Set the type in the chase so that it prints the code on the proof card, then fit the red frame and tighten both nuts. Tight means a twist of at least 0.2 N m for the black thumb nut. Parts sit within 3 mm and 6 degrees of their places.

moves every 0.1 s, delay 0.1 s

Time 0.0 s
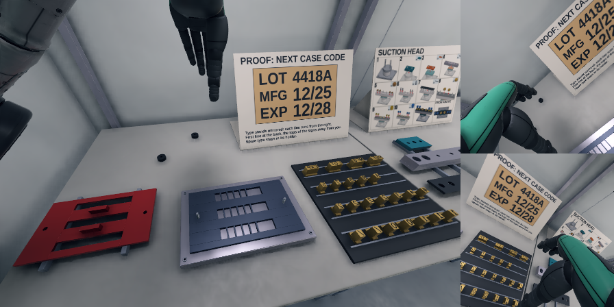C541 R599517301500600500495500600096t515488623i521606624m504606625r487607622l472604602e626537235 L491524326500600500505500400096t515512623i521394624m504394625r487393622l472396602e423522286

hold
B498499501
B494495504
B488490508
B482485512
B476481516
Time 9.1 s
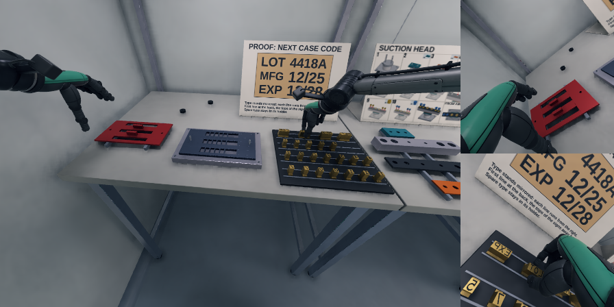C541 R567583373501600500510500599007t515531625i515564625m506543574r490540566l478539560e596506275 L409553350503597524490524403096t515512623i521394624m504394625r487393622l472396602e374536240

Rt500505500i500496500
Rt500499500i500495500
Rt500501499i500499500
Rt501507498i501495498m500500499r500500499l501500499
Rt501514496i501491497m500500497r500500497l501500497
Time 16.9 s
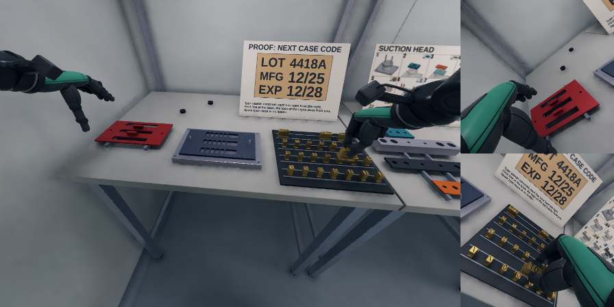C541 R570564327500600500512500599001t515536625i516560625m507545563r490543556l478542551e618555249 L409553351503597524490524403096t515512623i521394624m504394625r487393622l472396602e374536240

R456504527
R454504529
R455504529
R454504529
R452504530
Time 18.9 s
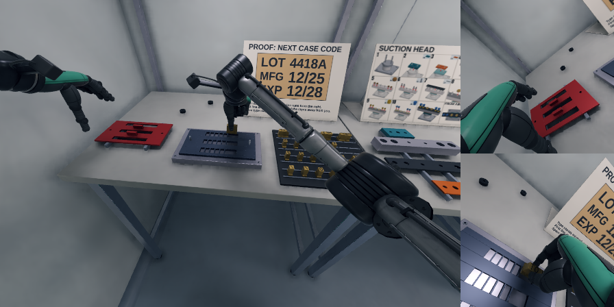C541 R500575370500600500512500599001t515536625i516560625m507545563r490543556l478542551e557556291 L409553351503597524490524403096t515512623i521394624m504394625r487393622l472396602e374536240

hold
R502501499e504499500
R503503497e506501499
R504503497e506502499
R503503498
hold
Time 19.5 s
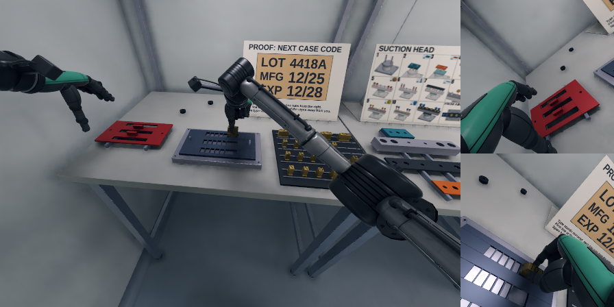C541 R501577369500600500512500599001t515536625i516560625m507545563r490543556l478542551e560557291 L409553351503597524490524403096t515512623i521394624m504394625r487393622l472396602e374536240

R500501500
R500503500
R500507500
R501507500
R500506499
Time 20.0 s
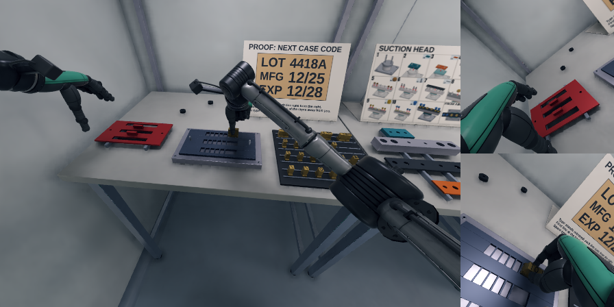C541 R502579369500600500512500599001t515536625i516560625m507545563r490543556l478542551e560558290 L409553350503597524490524403096t515512623i521394624m504394625r487393622l472396602e374536240

R500503499
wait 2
Rt501507498i501493498
Rt499500500i500499500
R501501500t500499500i500501500
Rt500498500i500502500
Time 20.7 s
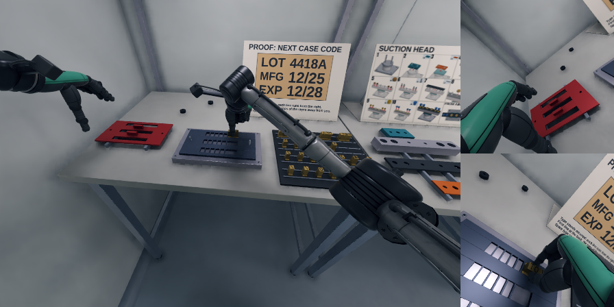C541 R502581369500600500512500599004t515534625i516561626m507545563r490543556l478542551e560559290 L409553351503597524490524403096t515512623i521394624m504394625r487393622l472396602e374536240

Rt500498500i500502500
Rt500498500i500503500
Rt500491500i499507500m500499504r500498504l500498503
Ri499505500r500499503
Rt500494500m500499508r500498507l501498506
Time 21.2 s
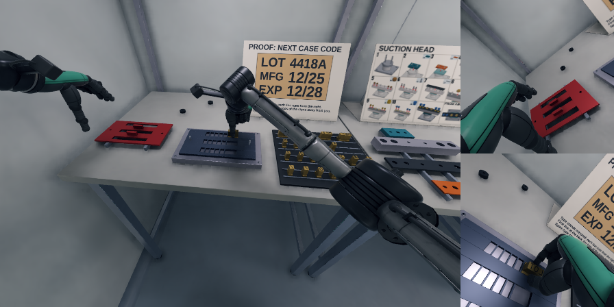C541 R502581369500600500512500599015t515526625i515568626m507544566r490542559l478540553e560559290 L409553351503597524490524403096t515512623i521394624m504394625r487393622l472396602e374536240

Ri500501500m500500505r500500504l501500504
Rm500501504r500500504l501500502
Rm500500502r500500502l500500502
Rm500499503r500500502
Rm499500502
Rm499500502r500499501l500500501
R500499500r500499501
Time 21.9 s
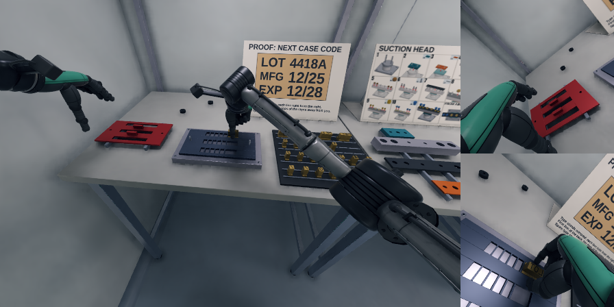C541 R502581369500600500512500599016t515525625i515569626m506543573r490541565l478540558e560559290 L409553351503597524490524403096t515512623i521394624m504394625r487393622l472396602e374536240

R499495499m500500501r500499501l501500501
R499489499
R503483498r500500501
R511480497l500499501
R524483493
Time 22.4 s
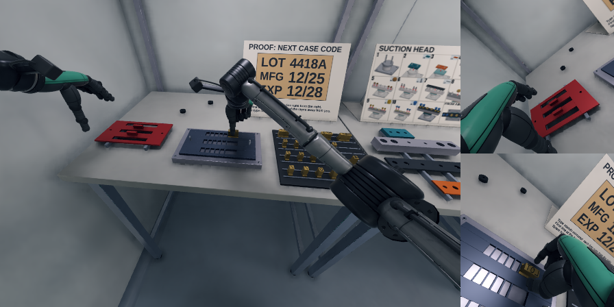C541 R503575368500600500512500599016t515525625i515569626m506543574r490540566l479539559e561557291 L409553351503597524490524403096t515512623i521394624m504394625r487393622l472396602e375536240

R538491487
R549499484500499500500
R552502483e546509483
R551503485
R550503486
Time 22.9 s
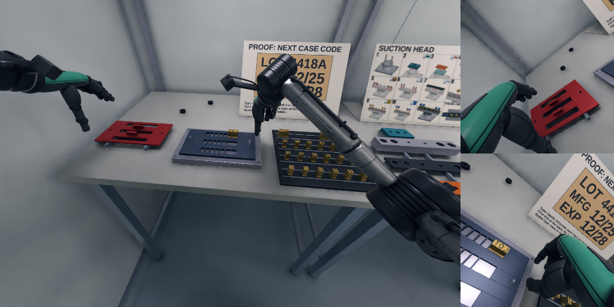C541 R526573361500600501511499599016t515525625i515569626m506543574r490540566l479539560e581561284 L409553351503597524490524403096t515512623i521394624m504394625r487393622l472396602e374536240

R549504486
R550503485
R551503484
R552503483
R551502483
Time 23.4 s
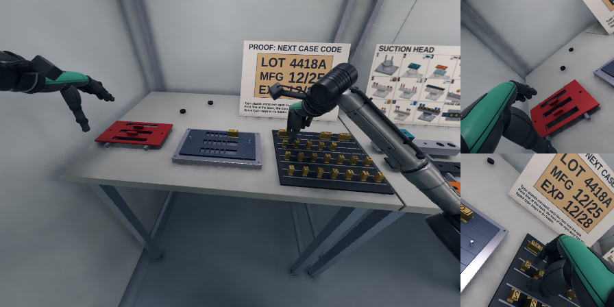C541 R552575353500600501511499599016t515525625i515569626m506543574r490540566l479539560e600563270 L409553351503597524490524403096t515512623i521394624m504394625r487393622l472396602e374536240

R548501483e534490468
R547500483
R548501483
R549501484
R549501485499499500500
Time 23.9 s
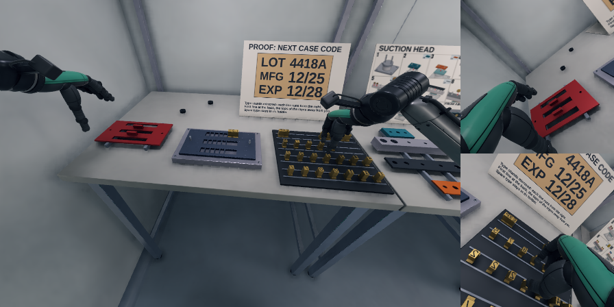C541 R576576345500600500511500599016t515525625i515569626m506543574r490540566l479539560e617556252 L409553350503597524490524403096t515512623i521394624m504394625r487393622l472396602e374536240

R544501487
R536501489
R525503492
R515505495
R507506498
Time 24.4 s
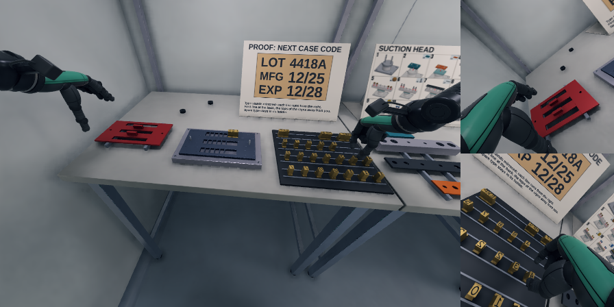C541 R593577340500600500510500600016t515525625i515569626m506543574r490540566l479539560e624546239 L409553351503597524490524403096t515512623i521394624m504394625r487393622l472396602e374536240

hold
hold
hold
R502507499
R503513499
R503515499500499500500
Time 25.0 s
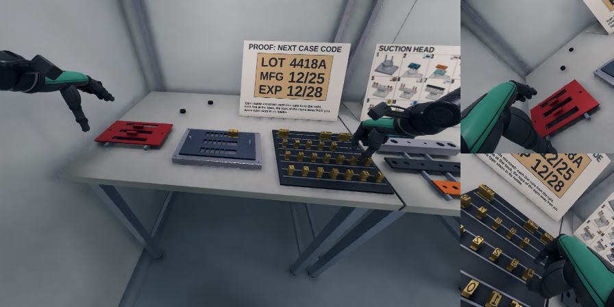C541 R594580340500600500510500599016t515525625i515569626m506543574r490540566l479539560e625545238 L409553351503597524490524403096t515512623i521394624m504394625r487393622l472396602e374536240

R501511500
R501507500
hold
R500500499
hold
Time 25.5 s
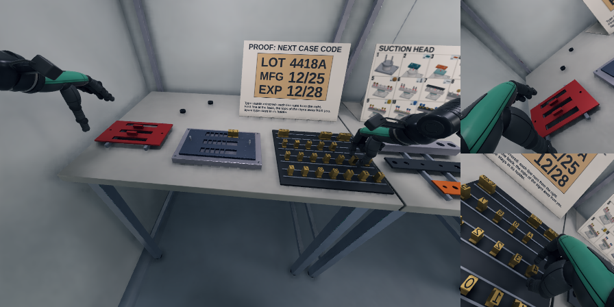C541 R595584340500600500509500600016t515525625i515569626m506543574r490540566l479539560e625544237 L409553351503597524490524403096t515512623i521394624m504394625r487393622l472396602e374536240

Rt500505500i500496500
Rt500507500i500494500
Rt500507500i500494500
Rt500507500i500494500
Rt500506500i500494500
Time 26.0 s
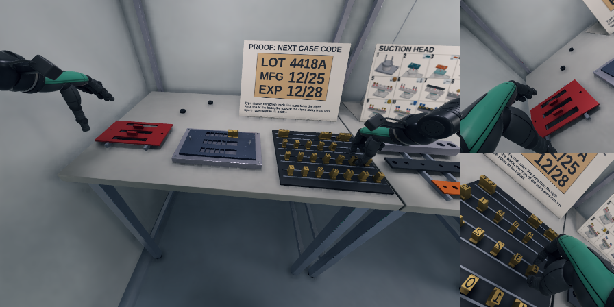C541 R594584340500600500509500600007t515532625i515563626m506543574r490540566l479539560e625544237 L409553351503597524490524403096t515512623i521394624m504394625r487393622l472396602e374536240

Rt500506500i501494500
Rt500503499i500497499
R500500500t501508497i501492497m500500499r500500499l500501499
Rt501513495i502487495m500500497r500500497l501500497
Rt502516494i503485494
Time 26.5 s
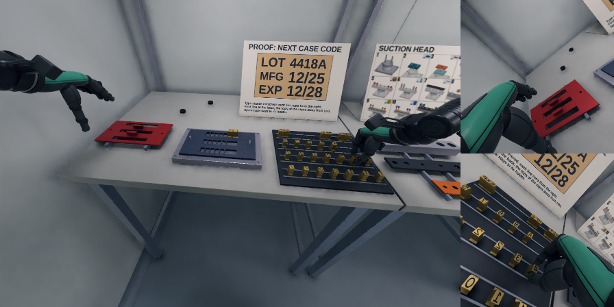C541 R594584340500600500509500600002t515535625i516560626m506543574r490540566l479539559e625544237 L409553351503597524490524403096t515512623i521394624m504394625r487393622l472396602e374536240

R500498500m500500497r500500497l501500497
R500493500m500500497r500500497l501500497
R500486500m500500497r500500497
R498475501m500500497r500500497l500500498
R492468503m500500497r500500497l500500498
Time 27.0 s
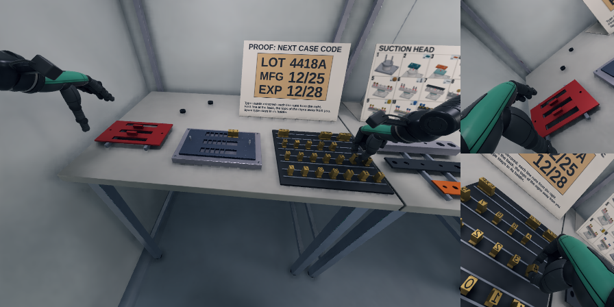C541 R594580340500600500509500600001t515536624i517559625m506544569r490540561l480539555e625544238 L409553350503597524490524403096t515512623i521394624m504394625r487393622l472396602e374536240

R475472507
R457481512m500500497r500501498l500501498
R446489515500501499500
R443494517
R443498516m500501498r499501499l500501499
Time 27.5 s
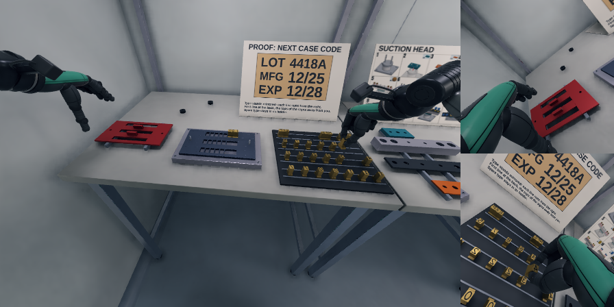C541 R577570345500600500510500599001t515536624i517559625m506544565r491541558l479540552e614557256 L409553350503597524490524403096t515512623i521394624m504394625r487393622l472396602e374536240

R444500515
R444501514
R443501515t502515495r500501499l500501499e465504534
R443500516
R444499516
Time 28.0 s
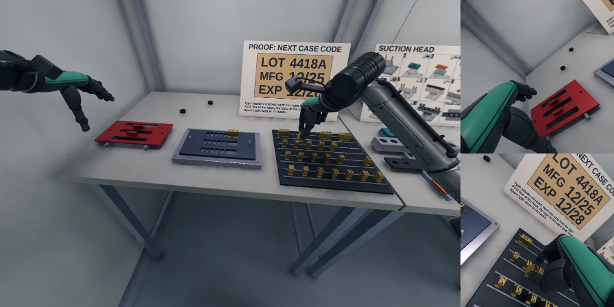C541 R548570353501600499510500599001t515536624i517559625m506545563r490542557l478541551e596560275 L409553350503597524490524403096t515512623i521394624m504394625r487393622l472396602e374536240

R446499517
R446500518501501501500
R446499519
R446499518
R446499516
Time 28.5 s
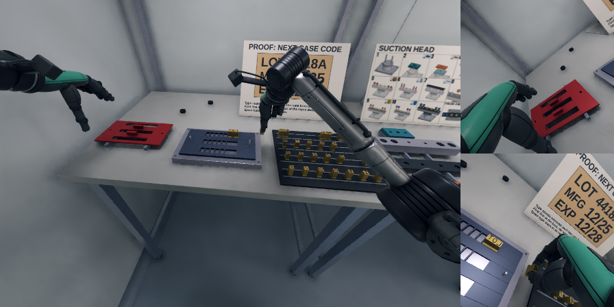C541 R520570362500600499511501599001t515536624i517559625m506545563r490542556l478542551e573558288 L409553350503597524490524403096t515512623i521394624m504394625r487393622l472396602e374536240

R447501514e456486513
R453502513e460486510
R462504511
R478512507
R491518503
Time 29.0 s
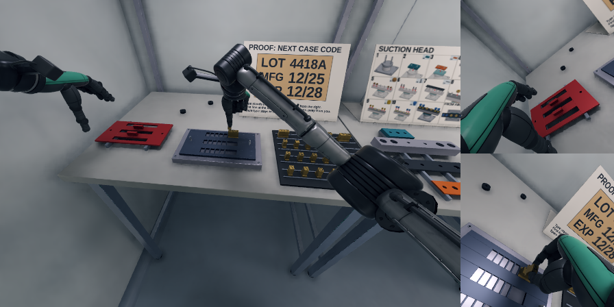C541 R496571369500600500511500599001t515536624i517559625m506545563r490542556l478542551e554553292 L409553351503597524490524403096t515512623i521394624m504394625r487393622l472396602e375536240

R500518501
R501511500t503515495r500501499
R501505500
hold
hold
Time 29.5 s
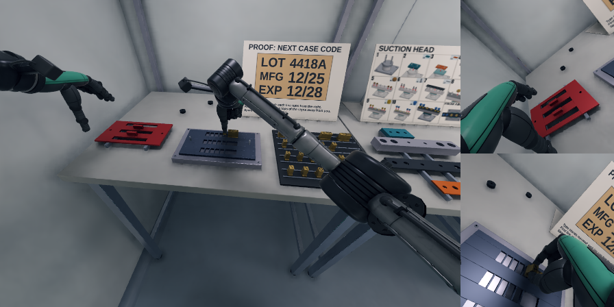C541 R495577369500600500511500599001t516536624i517559625m506545563r490543556l478542550e554556291 L409553351503597524490524403096t515512623i521394624m504394625r487393622l472396602e374536240

hold
R501501500500501500500
R501503501
R500505501500501500500
R500507500
R500507500
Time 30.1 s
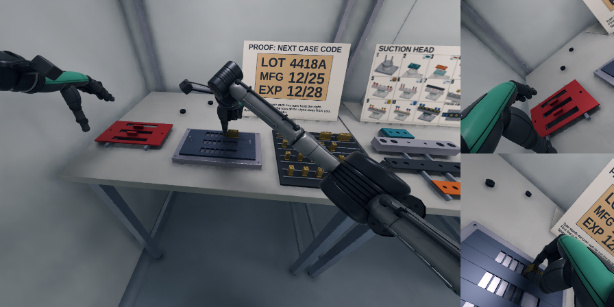C541 R495579370500600500512500599001t516536624i517559625m506545563r490543556l478542550e554556291 L409553351503597524490524403096t515512623i521394624m504394625r487393622l472396602e374536240

R501506500
R501503500
hold
hold
hold
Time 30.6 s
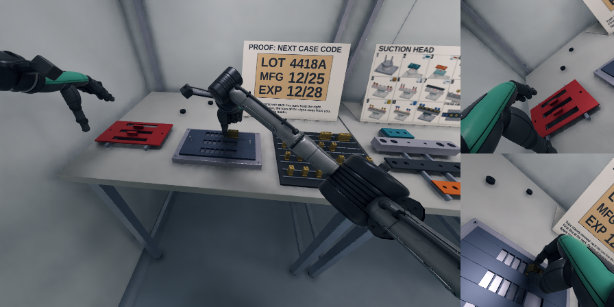C541 R495581370500600500512500599001t516536624i517559625m506545563r490543556l478542550e555557291 L409553351503597524490524403096t515512623i521394624m504394625r487393622l472396602e374536240

hold
R501501500
hold
hold
Rt502512497i501489497
Rt501504499i500496499
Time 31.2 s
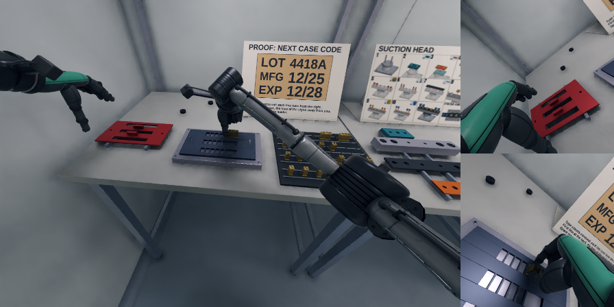C541 R496581370500600500512500599002t516535625i517559625m506545563r490543556l478542550e555557291 L409553351503597524490524403096t515512623i521394624m504394625r487393622l472396602e374536240

Rt500499500i500501500
Rt500499500i500501500
Rt500498500i500502500
Rt500498500i500502500
Rt500494500i500506500m500500502r500499501l500499501
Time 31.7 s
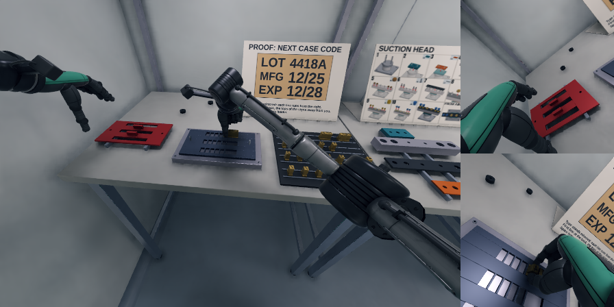C541 R496582370500600500512500599006t516532625i516562626m506545563r490543556l478542550e555557291 L409553351503597524490524403096t515512623i521394624m504394625r487393622l472396602e374536240

Rt500492500i499506500m500500504r500499502l501497503
Rt500494500i499505500m500499504r500499505l500499504
Rm500499507r500499504l500499503
Rm500500504r500499506l500500506
Rt499500500m500501504r500499505
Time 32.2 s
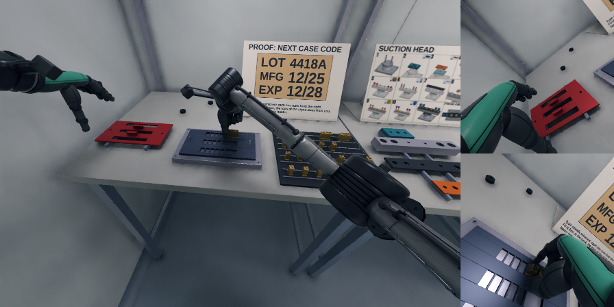C541 R496582370500600500512500599016t516525625i516568626m506544570r490541561l478539555e555557291 L409553351503597524490524403096t515512623i521394624m504394625r487393622l472396602e374536240

Rm500500502r500499505
Rm500500502r500500502
R500498500m500500502r500500501
R500493500m500500502
R501487500
